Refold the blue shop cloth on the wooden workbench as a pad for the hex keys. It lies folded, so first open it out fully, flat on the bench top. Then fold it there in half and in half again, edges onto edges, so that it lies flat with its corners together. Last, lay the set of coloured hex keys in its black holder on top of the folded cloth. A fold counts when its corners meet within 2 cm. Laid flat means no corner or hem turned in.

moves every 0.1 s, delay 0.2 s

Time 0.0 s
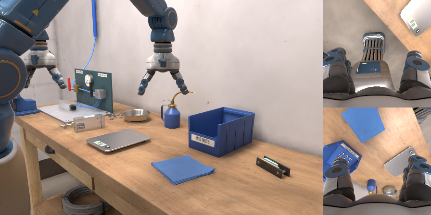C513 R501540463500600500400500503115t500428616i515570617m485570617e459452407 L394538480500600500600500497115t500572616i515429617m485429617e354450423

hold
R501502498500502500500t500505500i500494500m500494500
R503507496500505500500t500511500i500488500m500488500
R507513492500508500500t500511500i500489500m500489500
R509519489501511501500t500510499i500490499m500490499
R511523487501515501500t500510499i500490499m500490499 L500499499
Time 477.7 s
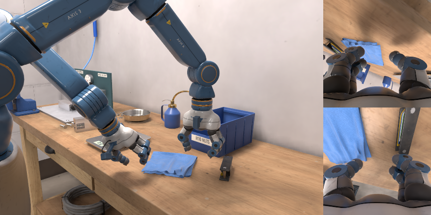C513 R530578431500600500589500454058t500459616i515539617m485539617e476472411 L479587432547584529414536536046t500536616i515467617m485466617e392497428

Rm500501500
hold
Rt500495502i500504502m500505502
Rt500486504i500513503m500513503
Rt500478502i500522502m500521502
Rt500477498i500522499m500525498
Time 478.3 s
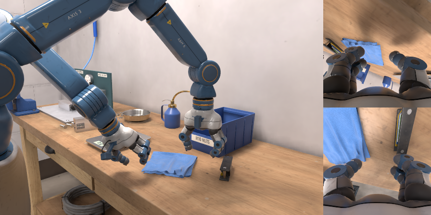C513 R530578431500600500589500454065t500456617i515543619m485543618e476472411 L479587432547584529414536536046t500536616i515467617m485466617e392497428

Rt500484497i500519497
Rt500490497m500512497
Rt500495498
hold
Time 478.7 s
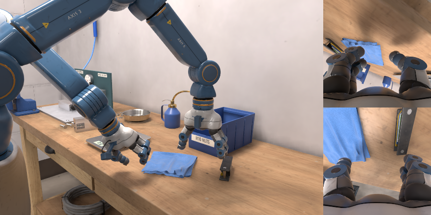C513 R530578431500600500589500454113t500432617i515567619m485567618e476472411 L479587432547584529414536536046t500536616i515467617m485466617e392497428

R501500499t500501500i500498500m500497500
R507502500500499500500t500508500i500492500m500491500
R514504502500497500500t500512500i500489500m500488500
R518504502500497500500t500510499i500490499m500489499
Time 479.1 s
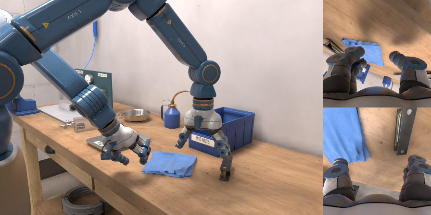C513 R530578431500600500589500454115t500430616i515569618m485568618e476473411 L479587432547584529414536536046t500536616i515467617m485466617e392497428

R519504502500497500500t500510499i500491499m500489500
R520505502500496500500t500510499i500490499m500489500
R519505502500496500500t500511500i500489500m500488500
R519505502500497500500t500511500i500489500m500490500
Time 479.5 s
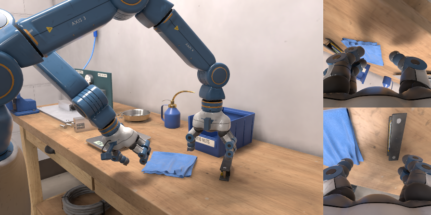C513 R538580432500600500591500458090t500443616i515556618m485555617e481480412 L479587432547584529414536536046t500536616i515467617m485466617e392497428

R519504502500497500500t500505500i500497500m500497500
R519505502500496500500t500501500i500499500m500499500
R517505502500496500500t500501500i500499500m500499500
R512507502t500508499i500494499m500494499
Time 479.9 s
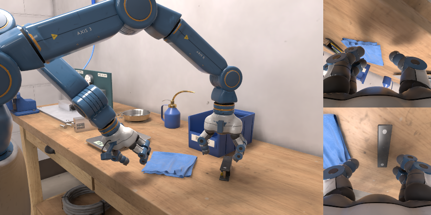C513 R547582433500600500593500463071t500453616i515547618m485545617e485490412 L479587432547584529414536536046t500536616i515467617m485466617e392497428

R507508501t500502500i500498500m500498500
R503509500t500504500i500497500m500497500
R501510499t500499500i500499500m500501500
R500511499
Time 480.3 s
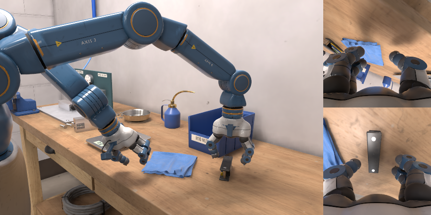C513 R552586434499600499594500466064t500456616i515544617m485543617e487496412 L479587432547584529414536536046t500536616i515467617m485466617e392497428

R500510500m500501500
R500510500
R500510500
hold
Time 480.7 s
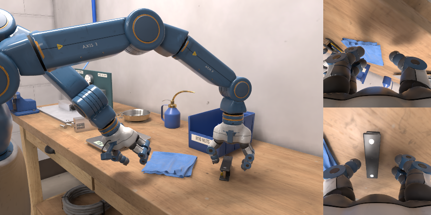C513 R552591434499600500594500466065t500456616i515543617m485543617e488499412 L479587432547584529414536536046t500536616i515467617m485466617e392497428

R500501500
hold
hold
R502500499501499500500
R505499498
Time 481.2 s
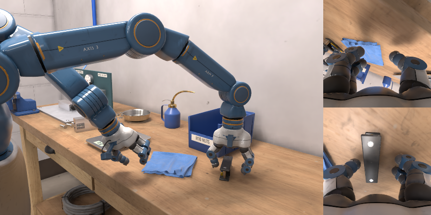C513 R552593434500600500594500466065t500456616i515543617m485543617e488500412 L479587432547584529414536536046t500536616i515467617m485466617e392497428

R506498498500499500500
R506496498
R505495498
R506495498
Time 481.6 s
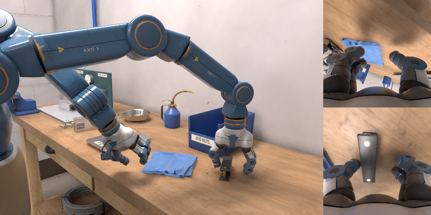C513 R554592433500600500594500467065t500456616i515543617m485543617e489502411 L479587432547584529414536536046t500536616i515467617m485466617e392497428

R505496498
R506496498
R506496498
R506497497
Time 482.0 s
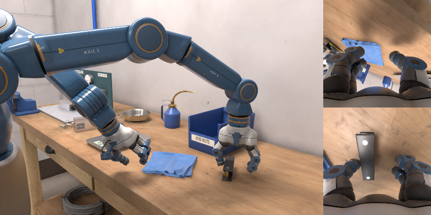C513 R557590432500600500594500467065t500455616i515543617m485543617e490504410 L479587432547584529414536536046t500536616i515467617m485466617e392497428

R506497497
R506498497
R506498498
R506498498
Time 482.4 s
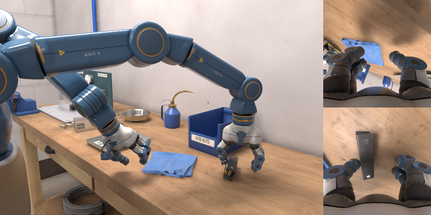C513 R559589431500600500594500467065t500455616i515543617m485543617e491507409 L479587432547584529414536536046t500536616i515467617m485466617e392497428

R507499497
R506500497
R503500499
hold
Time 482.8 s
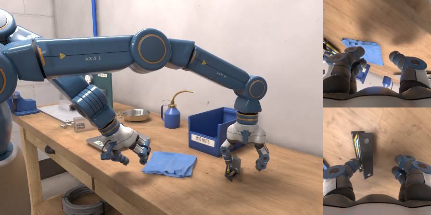C513 R562588430500600500594500467065t500455616i515543617m485543617e492511408 L479587432547584529414536536046t500536616i515467617m485466617e392497428

hold
hold
hold
hold
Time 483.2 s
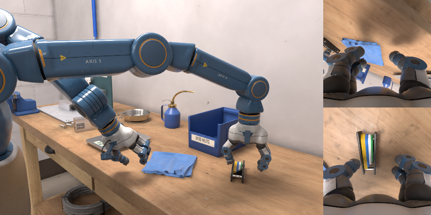C513 R563588430500600500594500467065t500455616i515543617m485543617e492512408 L479587432547584529414536536046t500536616i515467617m485466617e392497428

hold
R501499500
hold
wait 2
R494500503t500502500i500498500m500498500
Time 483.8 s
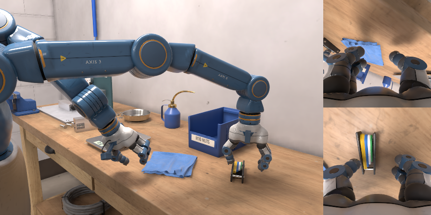C513 R563588430500600500594500467065t500455616i515543617m485543617e492512407 L479587432547584529414536536046t500536616i515467617m485466617e392497428

R488500506500499499500t500504500i500497500m500497500
R488501506t500502500i500498500m500498500
R491504504500499500500t500505500i500495500m500495500
R495509502t500503500i500498500m500498500
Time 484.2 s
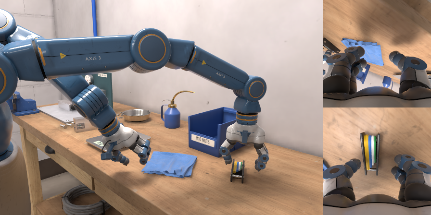C513 R560589432501600500595500468062t500457616i515542617m485542617e491506410 L479587432547584529414536536046t500536616i515467617m485466617e392497428

R499512501t500509498i500493499m500493499
R500513500t500501500i500499500m500499500
R500511500t500506499i500494499m500494499
R500505500t500498501i500500501m500500501
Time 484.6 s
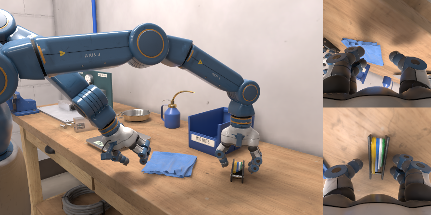C513 R558593433500600500595500469052t500463615i515537617m485537617e491508410 L479587432547584529414536536046t500536616i515467617m485466617e392497428

hold
R500500499t500501501i500498501m500498501
Rt500504500i500495500m500495500
Rt500505500i500494500m500494500
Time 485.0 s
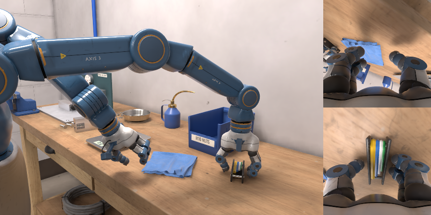C513 R558595433500600500595500469051t500463616i515536618m485536618e491509410 L479587432547584529414536536046t500536616i515467617m485466617e392497428

Rt500505500i500494500m500494500
Rt500505500i500494500m500494500
Rt500505500i500494500m500494500
Rt500505500i500494500m500494500
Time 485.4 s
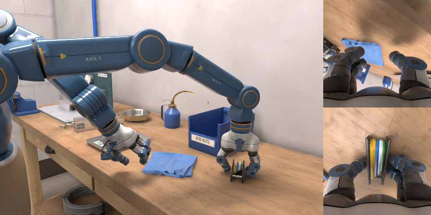C513 R558595433500600500595500469039t500469616i515530618m485530618e491509410 L479587432547584529414536536046t500536616i515467617m485466617e392497428

Rt500505500i500494500m500494500
Rt500503499i500497499m500497499
Rt500509496i500492496m500492496
Rt500515493i500488494m500487494
Rt500516491i500486493m500486493
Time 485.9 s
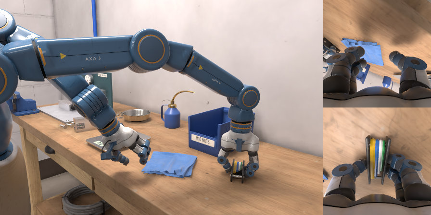C513 R558595433500600500595500469032t500472616i515526618m485526618e491509410 L479587432547584529414536536046t500536616i515467617m485466617e392497428

Rt500516492m500486494
hold
Ri500486494
hold
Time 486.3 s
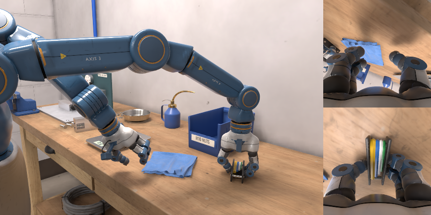C513 R558595433500600500595500469030t500473615i515525617m485526618e491509410 L479587432547584529414536536046t500536616i515467617m485466617e392497428

hold
R499492498
R498485496
R498483496
R499485496
R500491497
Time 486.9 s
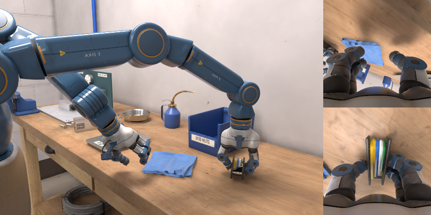C513 R557591431500600500595500469030t500473615i515525617m485526618e490504410 L479587432547584529414536536046t500536616i515467617m485466617e392497428

hold
hold
R495498500500504500500
R490497500500509500500
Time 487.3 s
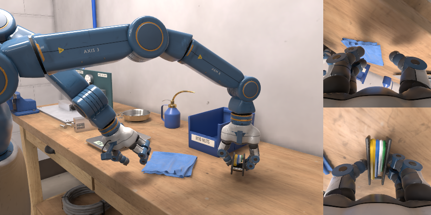C513 R558589431500600500595500469030t500473615i515525617m485526618e490502410 L479587432547584529414536536046t500536616i515467617m485466617e392497428

R486496501500514500500
R482496502500517500500
R481496501500517500500
R481496501500517500500
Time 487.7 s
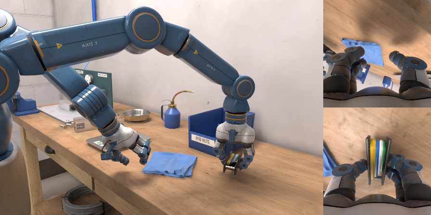C513 R552588431500600500587500451030t500473615i515525617m485526618e487495412 L479587432547584529414536536046t500536616i515467617m485466617e392497428

R481496501500518500500
R481496502500518500500
R481496502500518501500
R482496503500518501500
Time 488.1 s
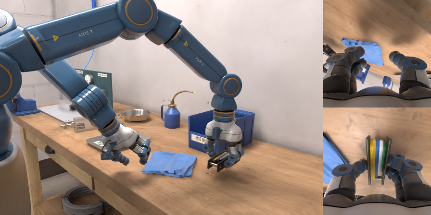C513 R543586432501600500570500429030t500473615i515525617m485526618e483487414 L479587432547584529414536536046t500536616i515467617m485466617e392497428

R481498508500517500500
R480499512499517500500
R479499513499518500500
R480499514500518500500
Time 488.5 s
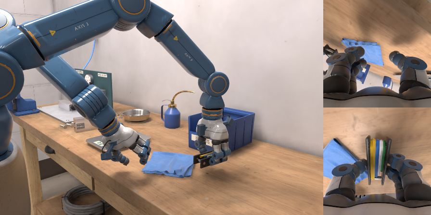C513 R535586436500600500548500412030t500473615i515525617m485526618e478482418 L479587432547584529414536536046t500536616i515467617m485466617e392497428

R480500513500517500500
R480500513500517500500
R480499514500517500500
R480499514500518500500
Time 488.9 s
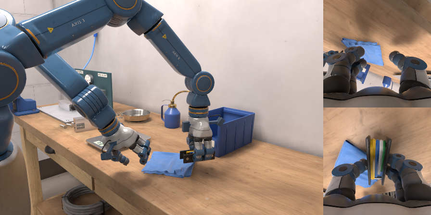C513 R526586442500600500522500402030t500473615i515525617m485526618e472479424 L479587432547584529414536536046t500536616i515467617m485466617e392497428

R480500514500518500500
R480500514500517500500
R480500513500517500500
R481501512500516500500
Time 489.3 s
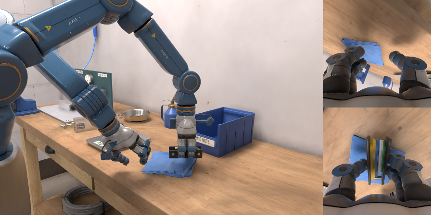C513 R517586448500600500495500400030t500473615i515525617m485526618e465477429 L479587432547584529414536536046t500536616i515467617m485466617e392497428

R485505509500510500500
R490509505500504501500
R494511502
R496511500500501500500m500485493
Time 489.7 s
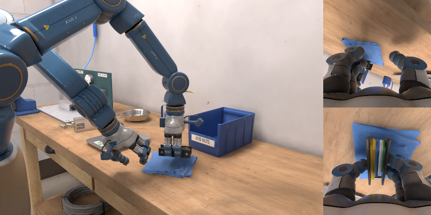C513 R510589452500600500478500402030t500473615i515525617m485526618e461478433 L479587433547584529414536536046t500536616i515467617m485466617e392497428

R497509500
R498507500
R499504500
hold
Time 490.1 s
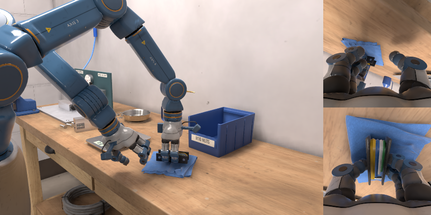C513 R509593453500600500477500403030t500473615i515525617m485526618e462480434 L479587433547584529414536536046t500536616i515467617m485466617e392497428

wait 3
Rt500508497i500492497m500492497
Rt500501500i500499500m500499500
Rt500499500i500501500m500501500
Rt500499500i500502500m500502500
Rt500498499i500502499m500502499
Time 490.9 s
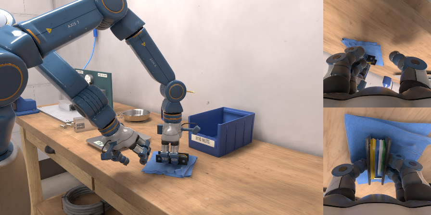C513 R509594453500600500477500403032t500472616i515526618m485527618e462480435 L479587432547584529414536536046t500536616i515467617m485466617e392497428

Rt500498499i500502499m500502499
R500500499t500491500i500509500m500509500
Rt500490500i500510500m500509500
Rt500493500i500508500
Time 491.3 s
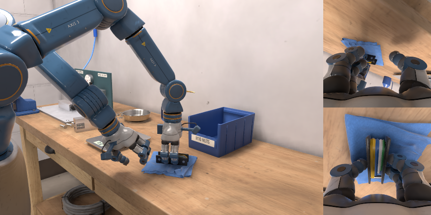C513 R509594453500600500477500403037t500469615i515529617m485529617e462480434 L479587432547584529414536536046t500536616i515467617m485466617e392497428

Rt500497500
hold
hold
hold
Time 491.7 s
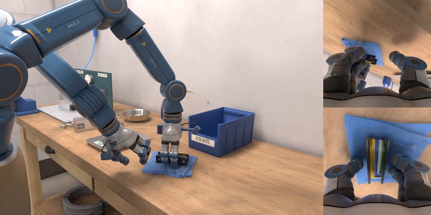C513 R509594453500600500477500403054t500461615i515538617m485537617e462480434 L479587432547584529414536536046t500536616i515467617m485466617e392497428

hold
R500492500
R500484500
R499480500
R500478499
R501476497
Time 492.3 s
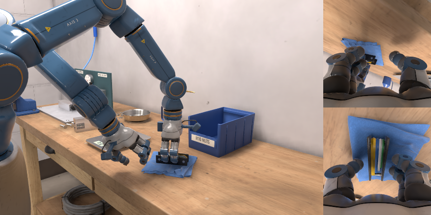C513 R509589453500600500478500403054t500461615i515538617m485537617e460477433 L479587432547584529414536536046t500536616i515467617m485466617e392497428

R502474494e497482488
R505470489
R506466485
R506466485
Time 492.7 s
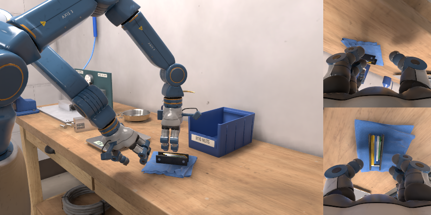C513 R510578451500600500478500403054t500461615i515538617m485537617e458468428 L479587433547584529414536536046t500536616i515467617m485466617e392497428

R505470487
R504478490
R503485493
R502493497
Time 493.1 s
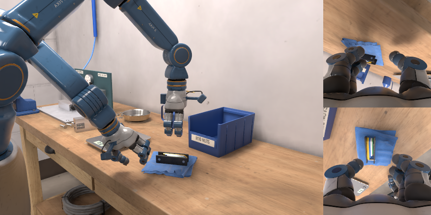C513 R512564445500600500477500403054t500461615i515538617m485537617e456461421 L479587432547584529414536536046t500536616i515467617m485466617e392497428

hold
R500500500
hold
L499499500
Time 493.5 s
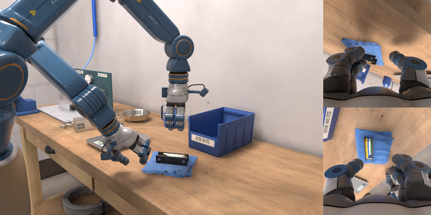C513 R513561444500600500477500403054t500461615i515538617m485537617e456460421 L479587432547584529414536536046t500536616i515467617m485466617e392497428

L494493500
L487486500
L480477500
L474471501
L473470500
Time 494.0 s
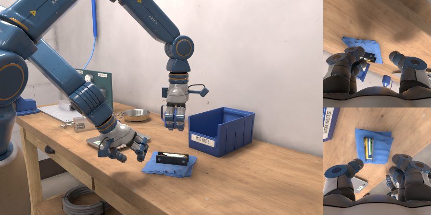C513 R513562444500600500477500403054t500461615i515538617m485537617e456460421 L475583433547584529414536536046t500536616i515467617m485466617e388489430

L474472500
L480478500
L487485501
L494492500
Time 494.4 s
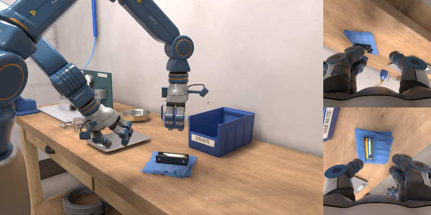C513 R513561444500600500477500403054t500461615i515538617m485537617e456460421 L464570433547583529414536536046t500536616i515467617m485466617e378477432

hold
hold
hold
hold
